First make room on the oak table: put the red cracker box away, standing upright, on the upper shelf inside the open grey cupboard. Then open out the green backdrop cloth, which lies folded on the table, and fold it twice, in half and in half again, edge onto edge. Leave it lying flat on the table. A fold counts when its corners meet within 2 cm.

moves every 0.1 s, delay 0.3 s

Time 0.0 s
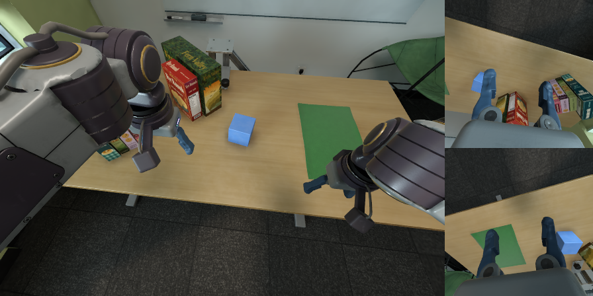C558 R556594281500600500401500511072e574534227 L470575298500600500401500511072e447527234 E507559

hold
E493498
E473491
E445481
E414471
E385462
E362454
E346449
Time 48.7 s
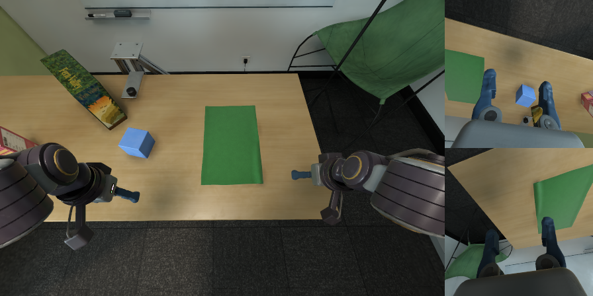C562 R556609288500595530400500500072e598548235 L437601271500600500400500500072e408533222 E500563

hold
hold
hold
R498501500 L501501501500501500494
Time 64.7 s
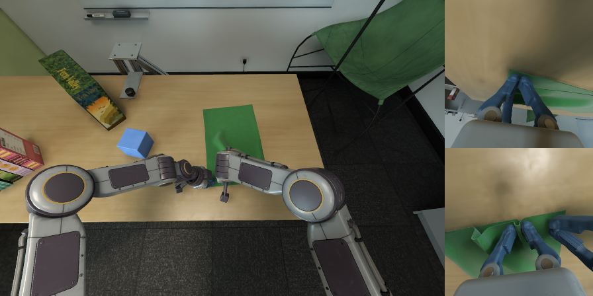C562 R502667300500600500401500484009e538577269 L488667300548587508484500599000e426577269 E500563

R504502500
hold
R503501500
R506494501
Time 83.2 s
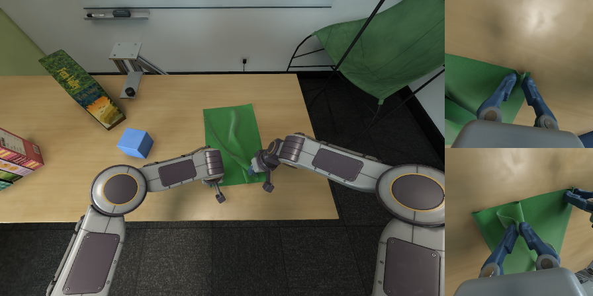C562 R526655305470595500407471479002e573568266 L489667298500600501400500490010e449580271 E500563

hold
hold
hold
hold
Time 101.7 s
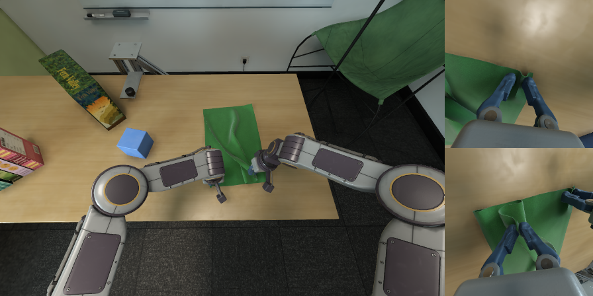C562 R526655305470595500407471479002e573568266 L490667299500600501400501490013e450580271 E500563

hold
L500500500500500500497
hold
hold
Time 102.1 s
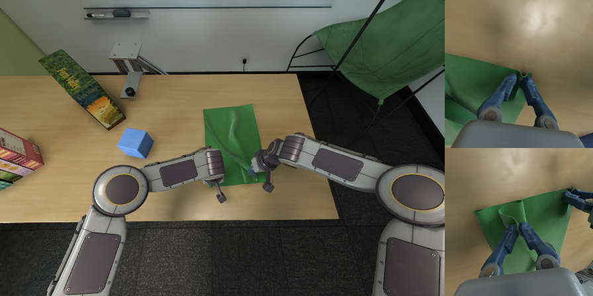C562 R526655305470595500407471479002e573568266 L490667299500600501400501490009e450580271 E500563

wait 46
L501500500500500500495
hold
hold
hold
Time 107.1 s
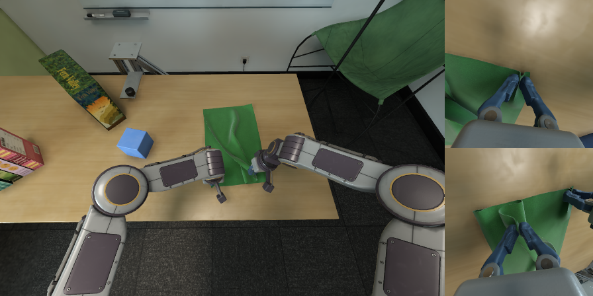C562 R526655305470595500407471479002e573568266 L490667299500600501400501490003e450580271 E500563

hold
hold
hold
L500500500
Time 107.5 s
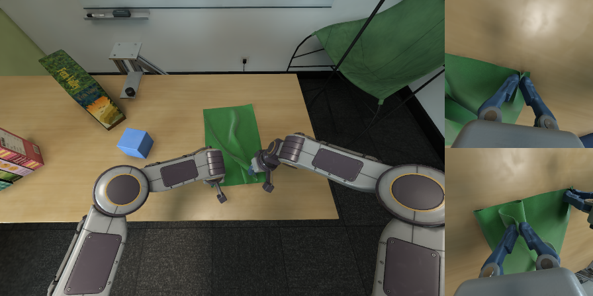C562 R526655305470595500407471479002e573568266 L490667299500600501400500490001e450580271 E500563

hold
hold
L500494500
L500484500
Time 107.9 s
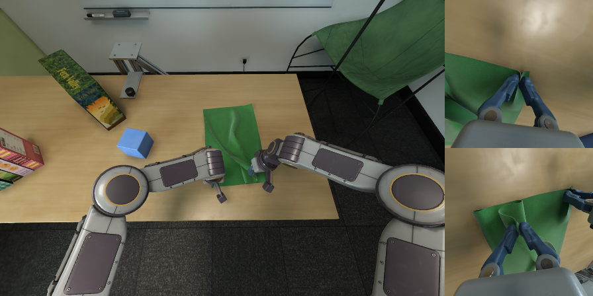C562 R526655305470595500407471479002e573568266 L490667299500600501400501490001e450580271 E500563

L500480500
hold
hold
L500499499
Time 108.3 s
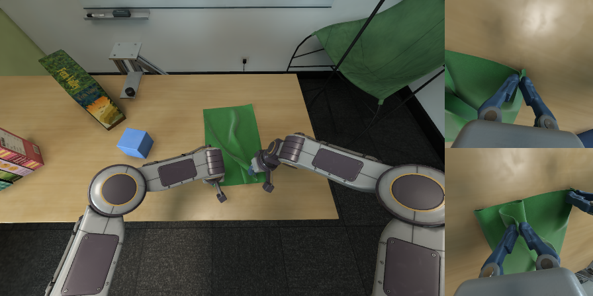C562 R526655305470595500407471479002e573568266 L490664299501600501400501490001e450579271 E500563

hold
hold
hold
R508490498499505502500 L492485503501500493500
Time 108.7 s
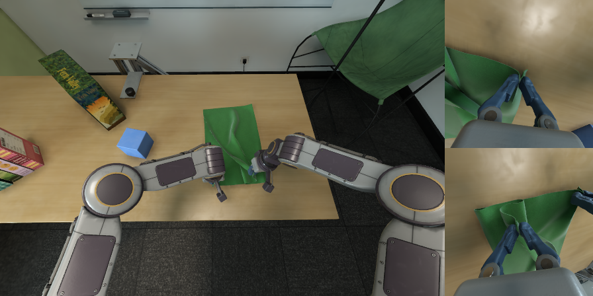C562 R526655305470595500407471479002e573568266 L490662298500600501400500490001e449576270 E500563

R515480496497511504500 L483470505501499485500
R519473496496515505500 L476459507502499480500
R520472496496515506500 L475457507502499478500
R521470497496515506500 L475457507502500478500
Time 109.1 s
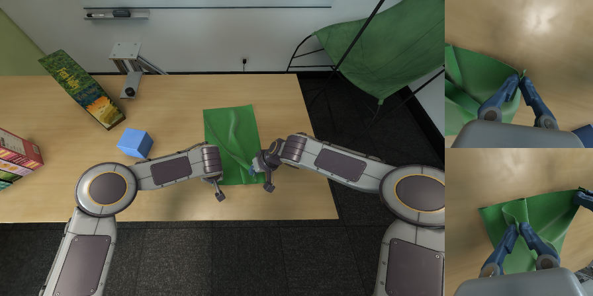C562 R527653305469595500406470482002e574568265 L489659299505600502401505490001e447576270 E500563

R522469498497516506500 L476457507502498478500e440496478
R522467501498517508500 L476458508502493481500e447499476
R522465504500518510500 L475459509503487485500
R523464507502518512500 L476461510503484487500
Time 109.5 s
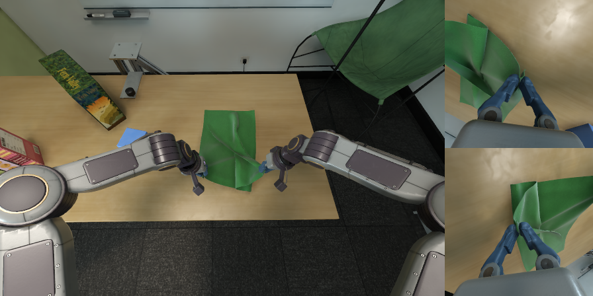C562 R534643304463593503407462501002e585564259 L480644301530595505405530490001e424569266 E500563

R523463510503518512500 L477461511503482488500
R521462515503518512500 L478462515503482488500
R519461520504518512500 L480461519504482488500
R516461527505518512500 L483461526506482488500
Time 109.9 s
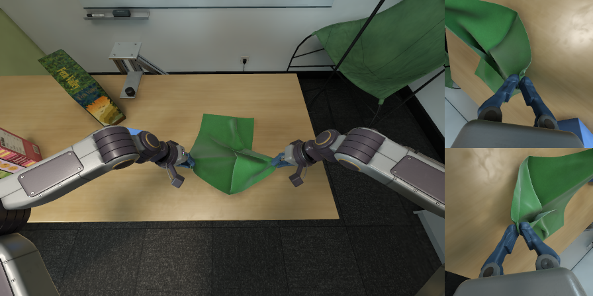C562 R542630305453587513415451520002e595561250 L471629305546587515415548478001e407568258 E500563

R514461532507518511500 L485461531507482489500
R512461535508518511500 L487460535508482489500
R512460537508518511500 L487460537508482489500
R511460538508518511500e500502502 L488460538508482489500
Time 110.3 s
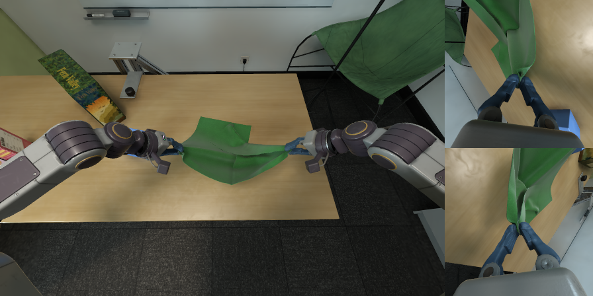C562 R549616313445579528429439535002e602562243 L465615312553579530430561463001e398567251 E500563

R511460538508517511500e498502504 L489459538508482489500
R508458539509517511500e496500506 L491458538509483490500
R506457539510517510500 L493457539510483491500
R504455539511517509500 L496455539511483492500
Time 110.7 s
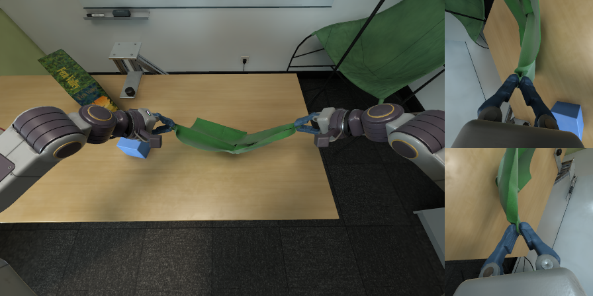C562 R553602326444568547447427543002e603562242 L460601325555568549448573456002e397566249 E500563

R502455540512517508500 L497455540512483492500e515494511
R501455540512517508500 L498455540512483492500
R501457541512517508500 L498457541512484492500
R501464543512516507500 L498463543513484493500
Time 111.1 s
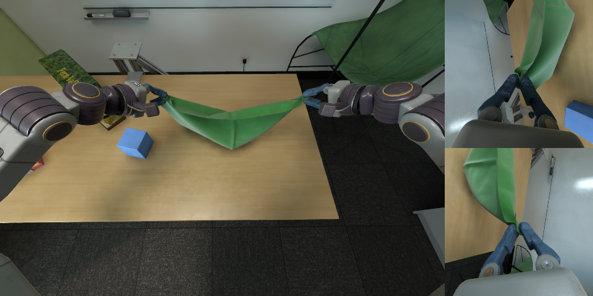C562 R555587340448555565465417543002e600561245 L458586339550556567466583456002e400563251 E500563

R502472547513515507500 L498471546513485494500
R502480550513515506500 L497480550514485494500
R502486549513514505500 L497487549513486495500
R501492535510510503500 L497493535510490497500
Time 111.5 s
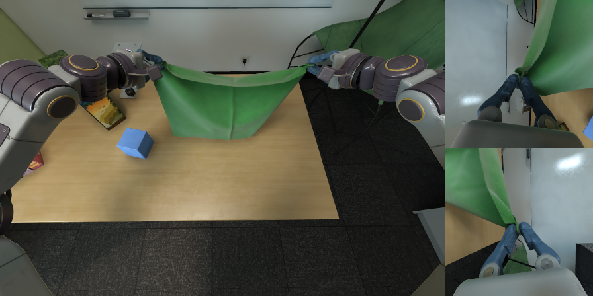C562 R556573354458541581481409536002e593559250 L457572353540541582481591463002e408561255 E500563

hold
hold
R500501500
hold
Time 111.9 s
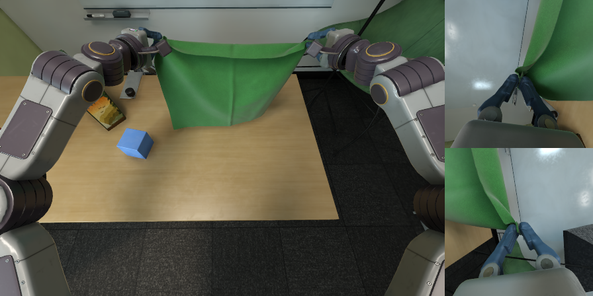C562 R556568369468528591491404526002e583561259 L456567368529528592491596474002e419562262 E500563

hold
hold
hold
hold
